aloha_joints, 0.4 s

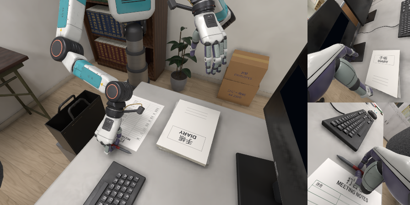R joints 36 27 -47 79 4 -81 83, 587 -232 697, 0 0 -100, 71 -70 0, 0, tips 18 36 104, 19 57 103, 7 32 70, -8 29 64, -17 31 57. L joints 52 28 -40 115 29 -104 47, 544 102 976, 0 0 -100, -100 0 0, 93, tips 15 10 122, 21 -103 119, 4 -105 123, -13 -106 119, -28 -102 98. Torso joints 388. Camera 947 -186 1273, -67 21 -71, 31 95 -2
[0.913, 0.481, -0.701, 2.007, 0.512, -1.813, 0.827, 1.00, 0.015, 0.010, 0.122, 0.021, -0.103, 0.119, 0.004, -0.105, 0.123, -0.013, -0.106, 0.119, -0.028, -0.102, 0.098, 0.636, 0.463, -0.822, 1.384, 0.066, -1.410, 1.444, 0.00, 0.018, 0.036, 0.104, 0.019, 0.057, 0.103, 0.007, 0.032, 0.070, -0.008, 0.029, 0.064, -0.017, 0.031, 0.057, 0.388]

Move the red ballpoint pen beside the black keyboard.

[0.913, 0.481, -0.701, 2.007, 0.512, -1.813, 0.827, 1.00, 0.015, 0.010, 0.122, 0.021, -0.103, 0.119, 0.004, -0.105, 0.123, -0.013, -0.106, 0.119, -0.028, -0.102, 0.098, 0.637, 0.462, -0.823, 1.380, 0.066, -1.408, 1.444, 0.13, 0.018, 0.024, 0.104, 0.017, 0.071, 0.106, 0.007, 0.034, 0.079, -0.008, 0.028, 0.071, -0.017, 0.031, 0.062, 0.388]
